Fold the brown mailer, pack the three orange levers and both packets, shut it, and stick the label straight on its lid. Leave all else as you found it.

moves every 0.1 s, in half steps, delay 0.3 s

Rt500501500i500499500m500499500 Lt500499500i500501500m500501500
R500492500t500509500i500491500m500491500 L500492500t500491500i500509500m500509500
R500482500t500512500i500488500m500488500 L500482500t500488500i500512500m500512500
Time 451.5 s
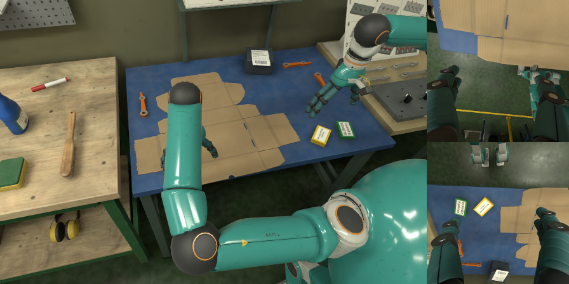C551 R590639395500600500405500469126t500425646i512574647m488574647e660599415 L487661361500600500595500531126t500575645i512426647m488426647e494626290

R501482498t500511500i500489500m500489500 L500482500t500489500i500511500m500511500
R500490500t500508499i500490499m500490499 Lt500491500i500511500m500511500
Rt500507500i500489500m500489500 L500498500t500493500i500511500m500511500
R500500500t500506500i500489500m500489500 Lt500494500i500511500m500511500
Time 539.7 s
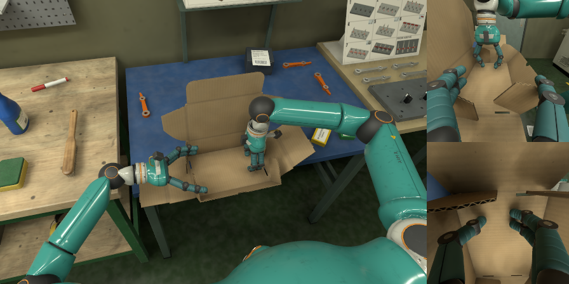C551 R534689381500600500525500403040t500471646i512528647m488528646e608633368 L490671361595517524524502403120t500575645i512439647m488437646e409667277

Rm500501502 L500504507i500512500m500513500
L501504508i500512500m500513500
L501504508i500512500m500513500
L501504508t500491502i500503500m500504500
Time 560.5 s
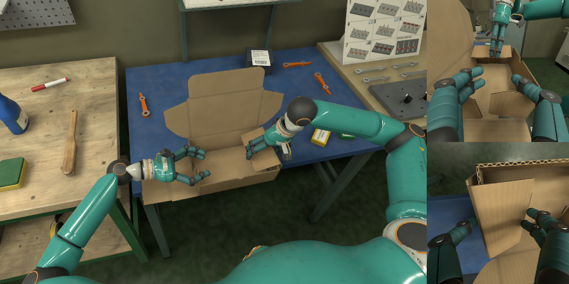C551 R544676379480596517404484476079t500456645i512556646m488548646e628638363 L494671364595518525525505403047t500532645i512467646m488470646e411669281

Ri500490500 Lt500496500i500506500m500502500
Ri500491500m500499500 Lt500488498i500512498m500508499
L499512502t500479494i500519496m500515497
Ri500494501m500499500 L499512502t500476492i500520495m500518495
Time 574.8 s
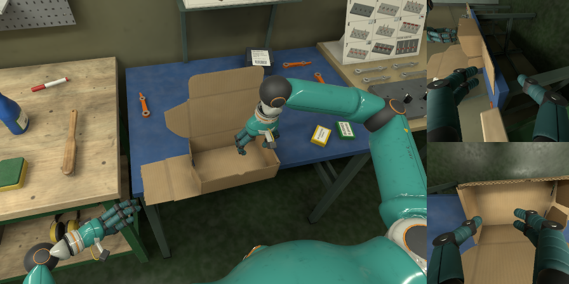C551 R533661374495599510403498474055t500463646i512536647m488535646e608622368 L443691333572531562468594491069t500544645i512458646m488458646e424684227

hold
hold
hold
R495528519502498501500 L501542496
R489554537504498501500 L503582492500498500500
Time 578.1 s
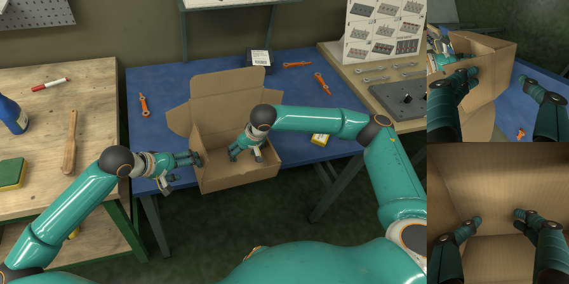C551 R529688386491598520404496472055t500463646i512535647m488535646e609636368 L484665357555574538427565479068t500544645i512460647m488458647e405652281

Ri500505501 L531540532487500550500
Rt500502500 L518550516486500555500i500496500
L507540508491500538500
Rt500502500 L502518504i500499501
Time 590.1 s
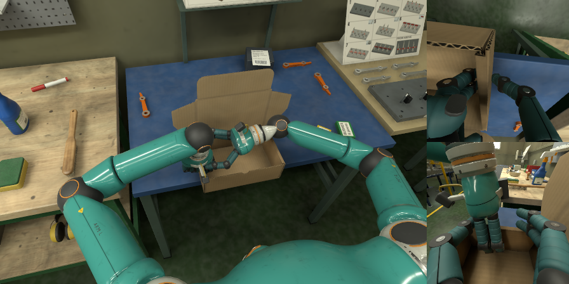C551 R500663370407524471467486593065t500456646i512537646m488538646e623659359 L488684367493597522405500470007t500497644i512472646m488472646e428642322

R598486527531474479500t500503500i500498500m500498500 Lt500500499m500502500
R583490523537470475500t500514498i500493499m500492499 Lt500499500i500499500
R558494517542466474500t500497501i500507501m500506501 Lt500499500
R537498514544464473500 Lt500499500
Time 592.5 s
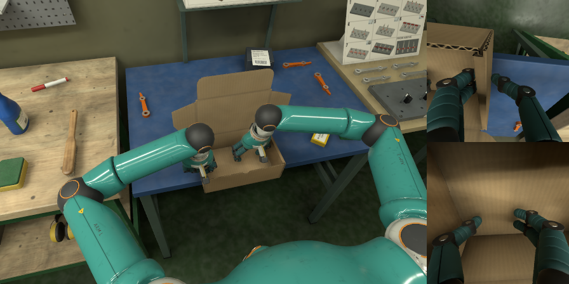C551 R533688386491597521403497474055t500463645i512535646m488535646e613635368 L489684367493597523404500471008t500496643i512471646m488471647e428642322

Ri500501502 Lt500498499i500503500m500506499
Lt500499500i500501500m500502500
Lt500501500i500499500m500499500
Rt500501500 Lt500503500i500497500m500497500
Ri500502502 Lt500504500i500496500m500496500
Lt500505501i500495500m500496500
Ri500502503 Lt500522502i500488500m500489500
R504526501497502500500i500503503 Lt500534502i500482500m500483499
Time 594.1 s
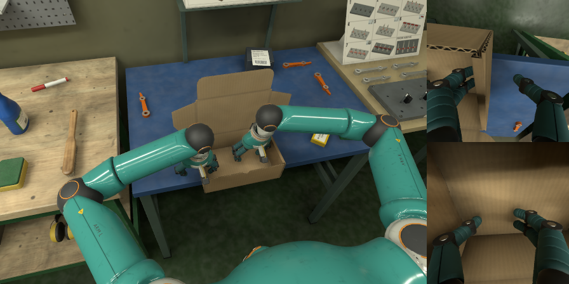C551 R533688386491597520403496474055t500463646i512535647m488535646e613636368 L488684366493597523404500471062t500536645i512456647m488457646e427643322

hold
hold
L502494501
Ri500506502 L508452499500504500500e500454507
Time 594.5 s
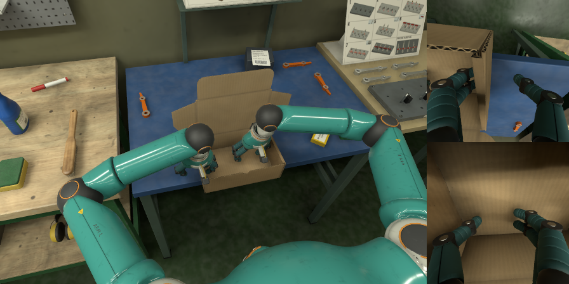C551 R533688386491597520403496474055t500463646i512535647m488535646e613636368 L489684366493597523404500471056t500536645i512463647m488464646e428643322

L514410498498506496500e506438512
Rt500503500 L504402495493492482500
L485422493484476468500
Ri500506502 L468448496479466459500
Ri500507502 L462466496478462453500
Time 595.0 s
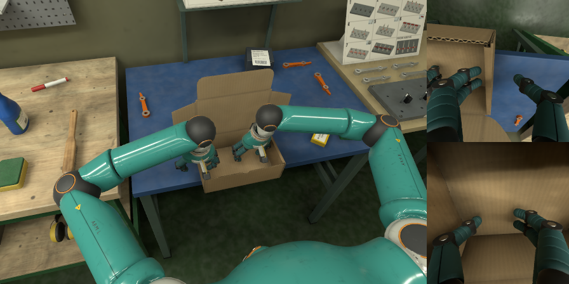C551 R533688386491597520403496474055t500463646i512535647m488535646e613635367 L491671366496597522404503472055t500536645i512464647m488464646e427633322

L461474495478460453500
L461476495480460454500
L462478496480458454500
L461480498477460455500
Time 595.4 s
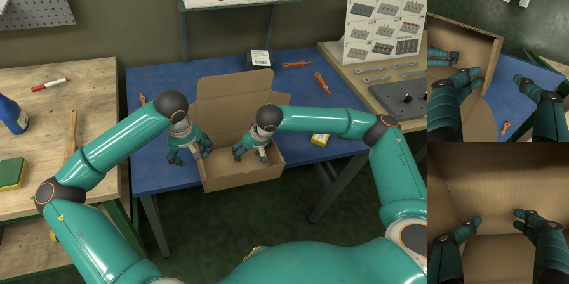C551 R533688386491597520403496474055t500463646i512535647m488535646e613635367 L486661364519597512416523451055t500536645i512464647m488464646e421633316

L460482500477460455500
L461486505478460453500
Ri500508501 L462490516480460454500
L462496529480460454500
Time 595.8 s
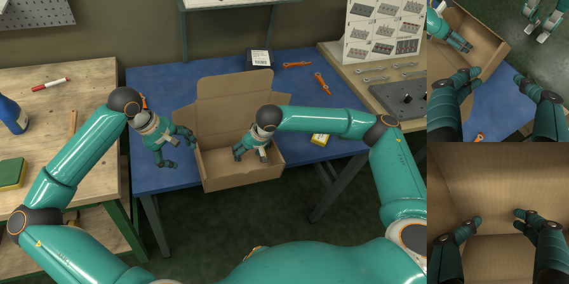C551 R533688386491597520403496474055t500463646i512535647m488535646e613635367 L478655362548587508446537424055t500536645i512464647m488464646e412637303

L463502542478460453500
Rt500502499i500508502 L461506551478460453500
L463508555480460454500e497530480
L465508556479460456500
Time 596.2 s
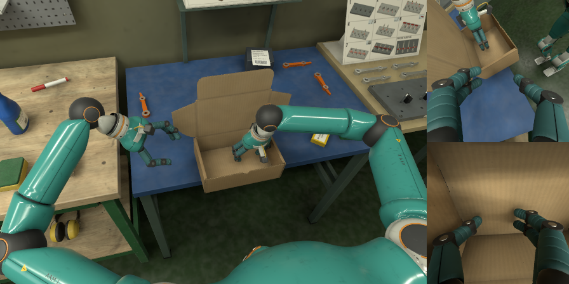C551 R533688386491597521403497474055t500463646i512536646m488535646e613635367 L470652366574565517490535407055t500536645i512464647m488464646e406643291

Rt500502500 L463508558479460456500
L467508563480460457500
L479508583484468465500
L497506599490480477500
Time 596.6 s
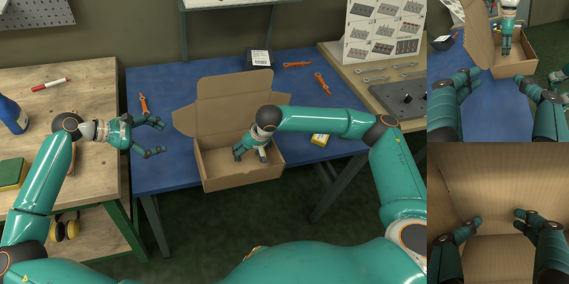C551 R533688386491597520403496474054t500464645i512535646m488535646e613636367 L462653378585541532528517405055t500536645i512464647m488464646e406650288

L523502575496490489500
Rt500501501i500509503 L542500537
L549500515
Rt500500501i500509503 L548502509
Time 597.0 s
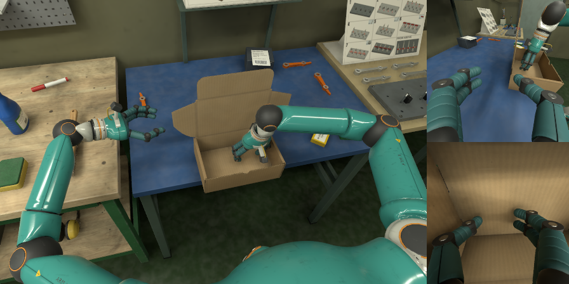C551 R533688386491597520403496474054t500464645i512535646m488535646e613636367 L458653393585526545547500412055t500536645i512464647m488464646e411655294

L533502493500504500500e497498498
Rt500499500i500509502 L516502472500508500500t500501500
L509502462500510500500
L514502463500510500500
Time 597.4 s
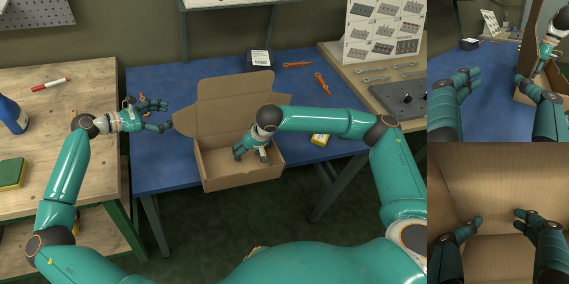C551 R533688386491597520403496474054t500465646i512535647m488535646e613635367 L467653398585525547549499413055t500536645i512464647m488464646e414656299

Rt500499500i500510502 L518502466500510500500
L523502470500510500500t500503501
Rt500498500 L529502475500510500500
L535500481500512500500
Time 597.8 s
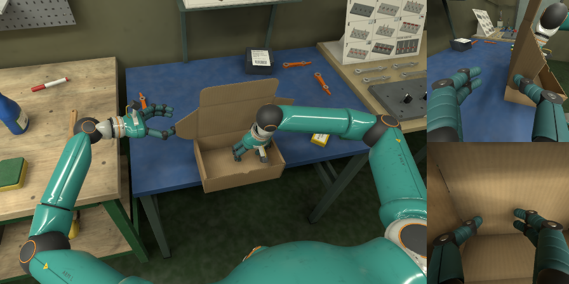C551 R533688386490597520403496474054t500464645i512535647m488535646e613636367 L471653391587525541543499410054t500535645i512464647m488464646e411656295

L540500488498512499500
Rt500498501i500511502 L542500494498512499500t500505500
L543502503500512500500t500505500
L543502510500512500500t500505500
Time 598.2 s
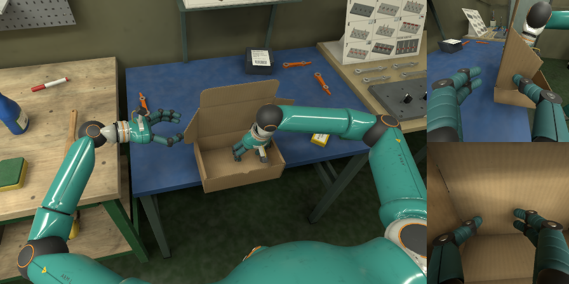C551 R533688386490597520403496474054t500464645i512535646m488535646e613636367 L478653384591525534535500406054t500535646i512464647m488464646e412658295

L541502516500510500500
Rt500497501i500512502 L540502520499506502500
L539502525e520494530
L534502528500500500500e519494527
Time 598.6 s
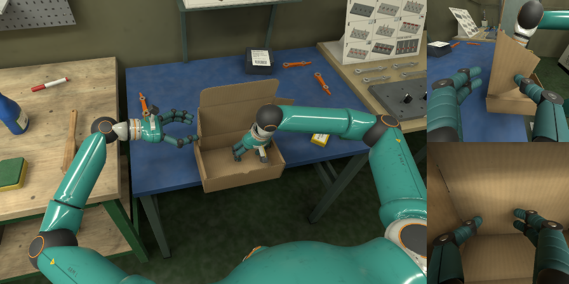C551 R533688386491597520403496474054t500464645i512535647m488535646e613636367 L486653384593525526527499404056t500537645i512464647m488464646e415659300

L520502520
Lt500499501
Rt500496501
hold
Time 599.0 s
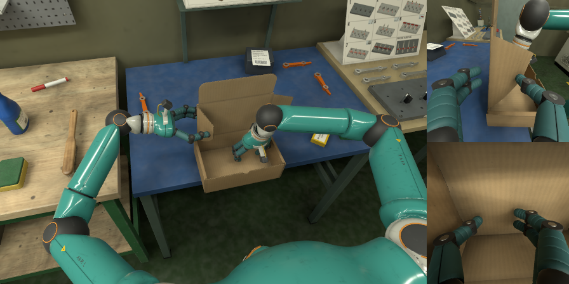C551 R533688386491597520403496474054t500464646i512535647m488535646e613635367 L494653388594525523524499403058t500540645i512464647m488464646e419658307

Lt500501500i500504500m500504500
Rt500495500 L502502504t500501499i500505500m500505500
L504502505i500505500
Ri500513501 L504502505i500505500m500505500
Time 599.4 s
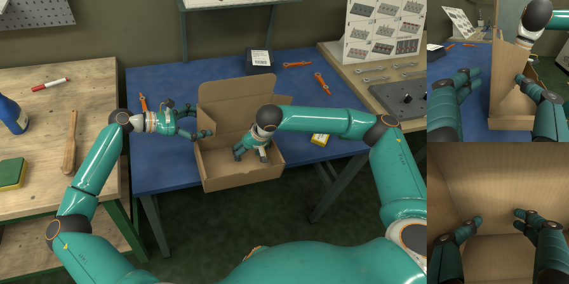C551 R533688386491597520403496474054t500464646i512535647m488535646e613635367 L494653389594525523524499403057t500539646i512464647m488465646e420658307

Ri500513502 L504502505i500505500m500505500
Ri500514502 L506502505i500505500m500505500
L506502505i500505500m500505500
L506502505i500505500m500505500
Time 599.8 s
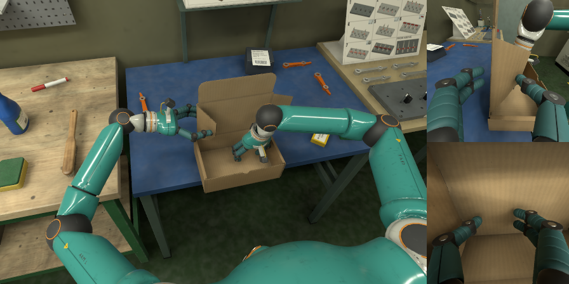C551 R533688386491597520403496474054t500463645i512535646m488535646e613635367 L495653389594525523524499403052t500540645i512470647m488470647e420658308

Rt500495501 Li500505500m500505500
Ri500515502 L504502505i500505500m500505500
L505502506i500505500m500505500
L506502505i500505500m500505500
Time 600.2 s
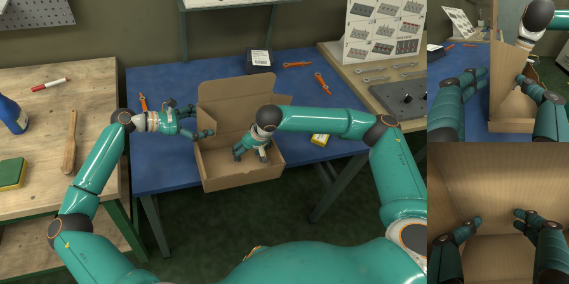C551 R533688386491597520403496474054t500463645i512535646m488535646e613635367 L496653390594525523524499403047t500540645i512476647m488476646e420658308

L506502505i500505500m500505500
Ri500516502 Li500505500m500505500
L505502504i500505500m500499500
L506502505t500495500i500503499m500503499
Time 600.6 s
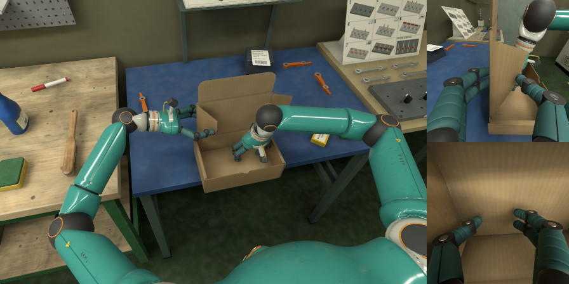C551 R533688386491597520403496474054t500464645i512535646m488535646e613635367 L497653390594525523524499403042t500540645i512480647m488480647e421658309

L506502505t500484498i500509496m500510496
Lt500474494i500516493m500518493
Lt500473493i500518492m500519492
Rt500494501i500517501 Lt500479493i500518493m500519492
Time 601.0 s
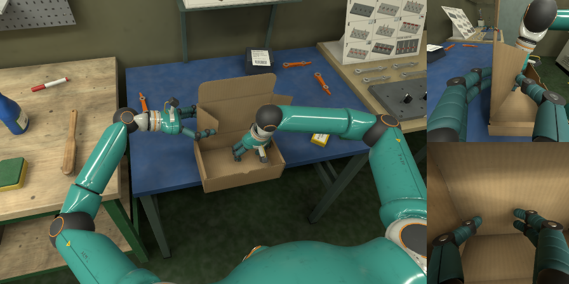C551 R533688386491597520403496474054t500464645i512535646m488535646e613635367 L498653390594525524524499403036t500537645i512484646m488483646e421658309

Lt500486495i500517494m500520492
Lt500490497i500514496m500519493
L497500500t500489497m500519493
Ri500516502 Lt500487496i500513495m500519492
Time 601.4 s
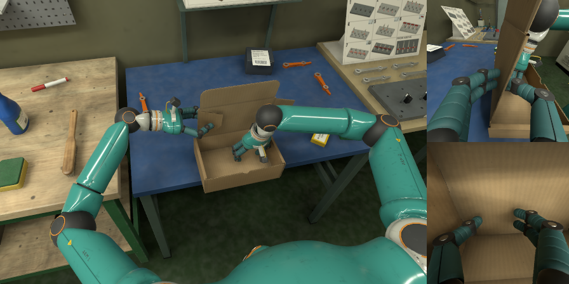C551 R533688386491597520403496474055t500464645i512536646m488535646e613635367 L498653391594525524525500403004t500516641i512497642m488494643e421658309

Ri500515502 Lt500485494i500513494m500520491
Rt500493501 Lt500484494i500514494m500520490
Ri500513502 Lt500483493m500521489
Lt500487495i500510495m500516492
Ri500513502 L500500497t500495498i500503498m500505498
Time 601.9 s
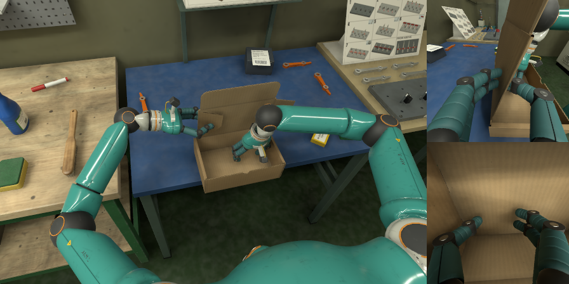C551 R533688386491597520403496474056t500464645i512538646m488535646e613635367 L498653391594525524525500403003t500518643i512500644m488496645e421658309

L499500494t500501500i500499500m500499500
Ri500512502 L498500493t500502500i500498500m500498500
L495500494t500503500i500497499m500498499
L495502494t500504500i500497499m500498499
Rt500493502i500511502 L495502494t500515501i500484499m500480499
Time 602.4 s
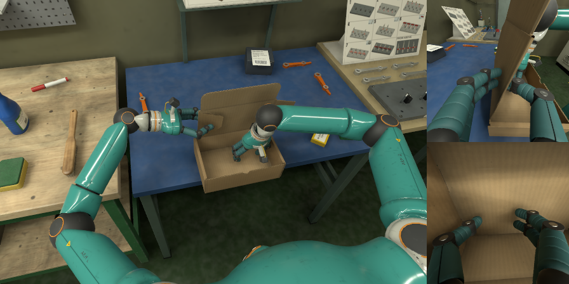C551 R533688386491597520403496474056t500464645i512537647m488535646e613635367 L497653390594525524525500403008t500520643i512497645m488493646e421658308

L494502495t500526501i500467499m500471498
L494502495t500529501i500465499m500470497
Rt500492501 L492502497t500524499i500470497m500484499
Ri500510501 L494502498t500509500i500491500m500497501
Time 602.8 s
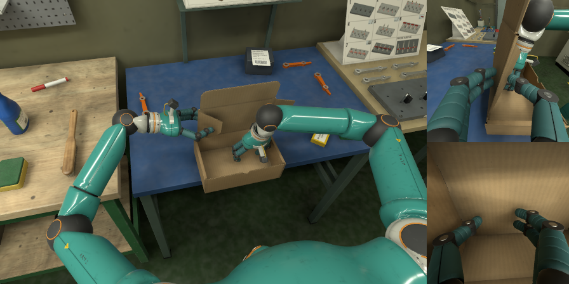C551 R533688386491597520403496474056t500464646i512537647m488535646e613635367 L497653388594525524525500403028t500529644i512486646m488482647e420659307

L495502496t500496501i500503502
L495502496t500491501i500509502m500504501
Ri500509501 L494502498t500492501i500507502
Rt500492500 L488502499t500494500
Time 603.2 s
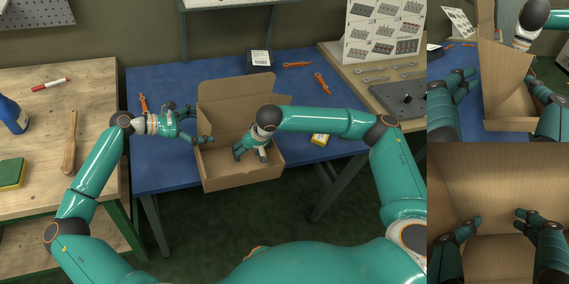C551 R533688386491597520403496474056t500464646i512537647m488535646e613635367 L496653387594525524525499403079t500554644i512456644m488461646e419659306

L459504494500496500500t500495500i500502500m500502500
Ri500508501 L427504487500494500500t500485499i500510498m500511498
L404504477504498505500t500473496i500519496m500520496e465484453
R506524502 L404504467507508513500t500469495i500523495m500522495e468474460
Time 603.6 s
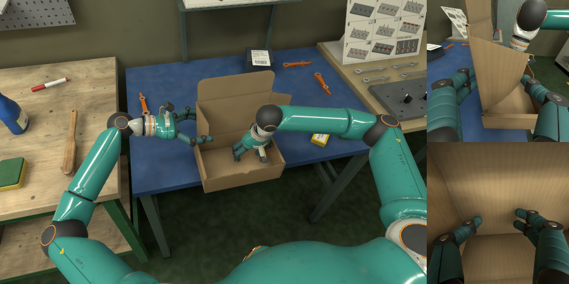C551 R533688386491597520403496474056t500463646i512537647m488535646e613635367 L494653385594525524525500403068t500548645i512463647m488463646e418659305

R506506502497500498500 L441504455513524525500t500499501i500494502m500493502e479468481
R510482500494500498500i500508501 L485504448522536537500i500487503m500486503
R512446491492502497500e502462501 L513502444526542542500
R513414477492502497500t500501500i500497499 L521500443527544544500
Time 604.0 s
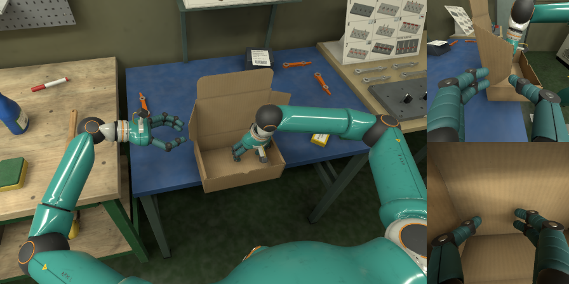C551 R533688386491598520403496474057t500462645i512537647m488535646e613635367 L475653379592530523523505403026t500523642i512480643m488481643e411656295

R523402467491500495500t500505500i500493499 L523500444527544544500
R537404468488500499500t500506499i500493499 L526502450524542544500
R560418481485506509500t500505499 L534506458524542544500
R581432497483512522500t500503500i500497500 L543506467524542544500
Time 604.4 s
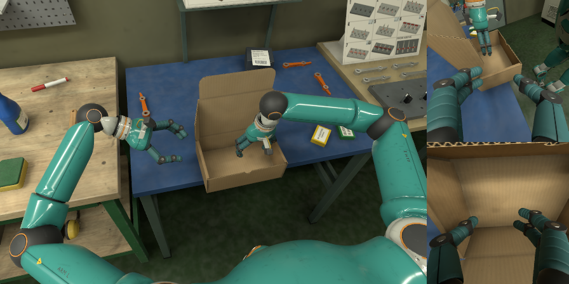C551 R537673382494599514403497475063t500458646i512541647m488535646e614626367 L478654365581559502482527405055t500537646i512465647m488465646e410647298

R596448513480518535500 L552506485526542542500
R605460525479522544500e638500422 L561508499527542544500
R605468530478524549500e628496409 L569512512526542542500
R601466532478524549500 L574512519526542542500
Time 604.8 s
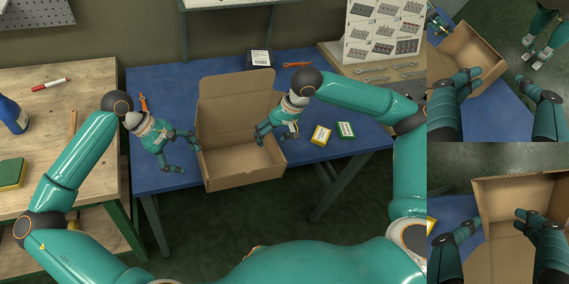C551 R552657381479598504403480484056t500463646i512536647m488535646e634622360 L487656358557582493445531422055t500537646i512465647m488465646e415640308

R583464533478524549500 L575514520527542544500e577444574
R560462536478524551500 L575512520527542544500e581424565
R541460539478524551500 L573512520526540542500e587426557
R530460540479526550500 L568514520525538539500e584430545
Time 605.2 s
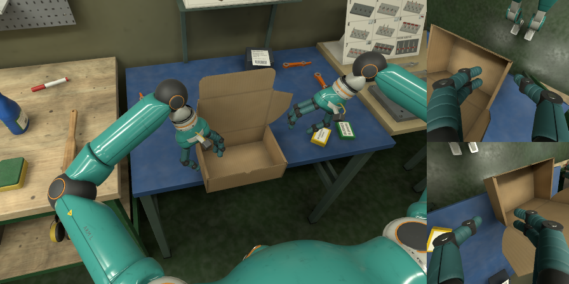C551 R571650387450586496414450504055t500463646i512536647m488535646e653621345 L499658361530595496419523446055t500537646i512465647m488465646e426635321

R522462540479526550500 L541510512516524525500e555454524
R521462539478524551500 Le518482506
R518462539477524550500e514530488
R518464536479524547500e512544491 Le496506499
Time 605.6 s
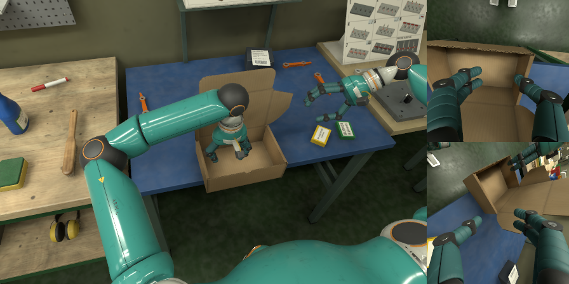C551 R579639396418557498445422531055t500463646i512535647m488535646e663621333 L514661365500600510403502476055t500537646i512465647m488465646e446618334

R513480523487514530500
R505492509496504512500 L503500500
hold
R498502499
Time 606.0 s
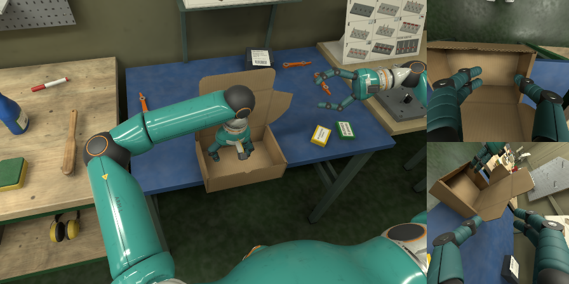C551 R582632403405530505476416548055t500463646i512535647m488535646e665626332 L514661365500599510403502476055t500537646i512465647m488465646e446618334

hold
L500500500
hold
hold
